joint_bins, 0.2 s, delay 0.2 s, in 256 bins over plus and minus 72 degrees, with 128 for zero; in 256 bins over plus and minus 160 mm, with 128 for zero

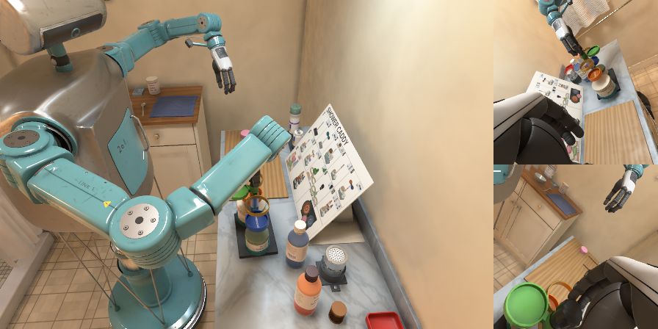R joints 84 38 -74 86 109 -75 -48, 484 -123 262, -1 0 -100, -5 100 0, 39, tips 15 20 125, 21 74 125, 4 74 125. L joints 93 79 -75 114 111 -69 -25, 402 299 321, 0 0 -100, -50 87 1, 37, tips 15 -21 125, 21 -73 126, 4 -73 126. Torso joints 397. Base. Camera 448 -691 787, 2 76 -65, 100 -5 -3

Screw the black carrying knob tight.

131 117 126 112 129 111 101 73 128 129 128 128 126 128 128 126 128 128 128 128 128 128 128 128 99 128 128 128 128 128 128 128 128 128 128 128 128 128
